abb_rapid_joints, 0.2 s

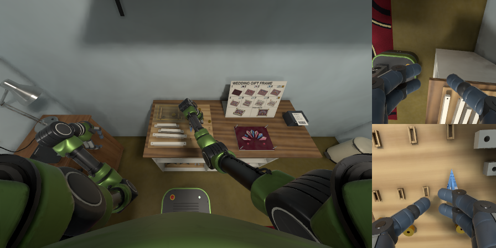R joints -23 30 62 -38 -106 -73, 618 -74 875, -1 -1 -100, 0 100 -1, 10, tips 0 -14 145, 12 14 147, -12 13 146. L joints 47 6 131 29 -104 149, 401 470 1062, 0 0 -100, 100 0 0, 34, tips 0 26 145, 12 -25 146, -12 -25 146. Torso joints 693. Base. Head 0 57. Camera 126 2 1685, 53 0 -85, 0 -100 0
T_ROB_R: MoveAbsJ [-22.7,30.4,61.8,-38.5,-105.8,-73.1], vmax, fine, tool0;
T_ROB_R: g_MoveTo 9.9;
T_ROB_R: Set_thumb [0.0,-13.6,145.2];
T_ROB_R: Set_index [11.5,13.8,146.9];
T_ROB_R: Set_middle [-11.5,13.0,146.4];
T_ROB_L: MoveAbsJ [47.1,5.8,131.0,29.5,-104.0,148.8], vmax, fine, tool0;
T_ROB_L: g_MoveTo 34.1;
T_ROB_L: Set_thumb [0.0,26.0,145.3];
T_ROB_L: Set_index [11.5,-25.3,146.3];
T_ROB_L: Set_middle [-11.5,-25.1,146.4];
Set_torso [692.6];
Set_base [0.0,0.0,0.0];
Set_head [-0.1,57.4];

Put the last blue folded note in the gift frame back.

T_ROB_R: MoveAbsJ [-25.3,33.6,55.1,-37.0,-104.6,-68.8], vmax, fine, tool0;
T_ROB_R: g_MoveTo 10.4;
T_ROB_R: Set_thumb [0.0,-12.9,145.3];
T_ROB_R: Set_index [11.5,13.5,147.1];
T_ROB_R: Set_middle [-11.5,13.1,146.4];
T_ROB_L: MoveAbsJ [47.1,5.8,131.1,29.5,-104.0,148.9], vmax, fine, tool0;
T_ROB_L: g_MoveTo 34.4;
T_ROB_L: Set_thumb [0.0,26.2,145.1];
T_ROB_L: Set_index [11.5,-25.3,146.4];
T_ROB_L: Set_middle [-11.5,-25.2,146.3];
